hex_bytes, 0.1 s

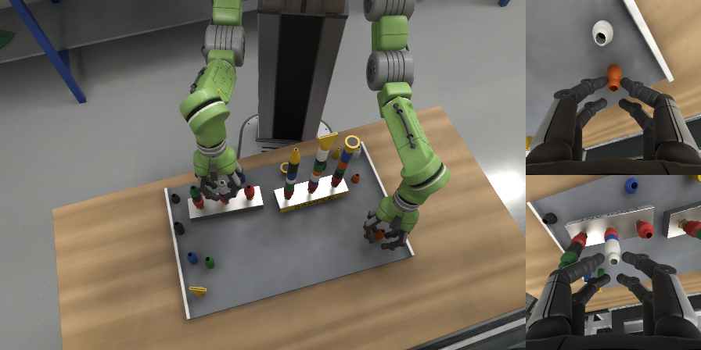R -90 835 376, 5 98 -21, 100 -5 5, 23, tips 18 -19 146, 18 20 146, -18 12 146, -18 -13 146. L 313 942 294, -13 96 -24, 89 0 -46, 18, tips 18 17 146, 18 -17 147, -18 -17 147, -18 17 147. Base. Camera 992, 1 89 45, 100 -1 0

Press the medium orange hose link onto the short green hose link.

800800800800800800C1C80081B8078007ED7FF800800800800800800800800800800800800E8A8008198008007E980080080D8008007F2800800800800
